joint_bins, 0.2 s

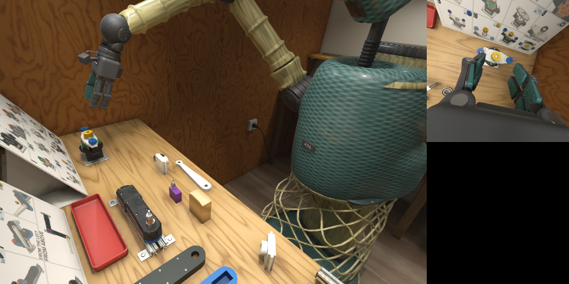R joints 149 26 21 91 -51 -47 13, 875 -313 225, 42 -5 -91, 24 -96 16, 58. Torso joints 455. Base. Camera 814 501 485, -37 -79 -49, -92 40 4

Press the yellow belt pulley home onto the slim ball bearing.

129 128 127 129 127 130 129 138 128 128 128 128
